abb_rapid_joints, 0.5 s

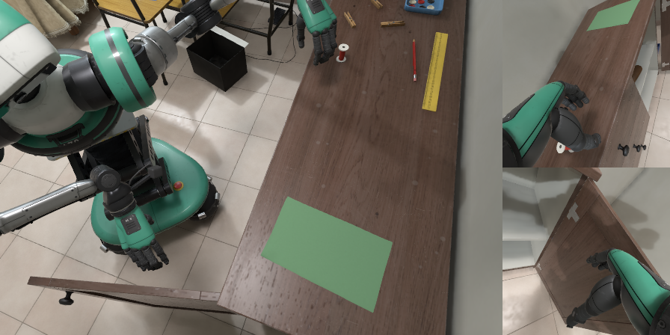R joints 125 8 -106 115 -122 84 -67, 464 91 702, 0 0 -100, 100 0 0, 96, tips 15 -12 123, 21 106 124, 4 106 125, -13 107 122, -28 104 102. L joints -49 48 111 95 101 -94 -31, 239 656 893, 0 0 -100, -100 -7 0, 60, tips 15 -9 124, 21 -84 125, 4 -85 125, -12 -85 122, -27 -84 111. Torso joints 63. Camera 779 285 1454, -46 14 -88, 42 90 -8
T_ROB_R: MoveAbsJ [124.7,7.9,-106.4,115.2,-121.7,84.4,-67.3], vmax, fine, tool0;
T_ROB_R: g_MoveTo 96.0;
T_ROB_R: Set_thumb [14.9,-12.0,123.1];
T_ROB_R: Set_index [21.1,105.6,124.2];
T_ROB_R: Set_middle [3.9,106.3,125.3];
T_ROB_R: Set_ring [-12.6,106.7,121.6];
T_ROB_R: Set_little [-28.2,104.4,102.2];
T_ROB_L: MoveAbsJ [-49.2,48.0,111.4,95.0,101.4,-93.8,-30.7], vmax, fine, tool0;
T_ROB_L: g_MoveTo 60.1;
T_ROB_L: Set_thumb [15.0,-9.2,124.3];
T_ROB_L: Set_index [21.0,-84.2,125.3];
T_ROB_L: Set_middle [4.2,-84.5,125.4];
T_ROB_L: Set_ring [-12.1,-85.0,121.9];
T_ROB_L: Set_little [-27.0,-83.7,110.7];
Set_torso [63.4];

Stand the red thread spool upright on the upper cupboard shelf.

T_ROB_R: MoveAbsJ [124.8,8.0,-106.3,115.3,-121.6,84.5,-67.3], vmax, fine, tool0;
T_ROB_L: MoveAbsJ [-47.2,59.7,114.1,71.7,85.2,-92.6,-30.2], vmax, fine, tool0;
T_ROB_L: g_MoveTo 60.7;
T_ROB_L: Set_thumb [15.1,-9.8,124.3];
T_ROB_L: Set_index [21.0,-84.5,125.3];
T_ROB_L: Set_middle [4.1,-84.4,125.3];
T_ROB_L: Set_ring [-12.1,-84.8,121.9];
T_ROB_L: Set_little [-27.8,-87.0,109.6];
Set_torso [62.5];
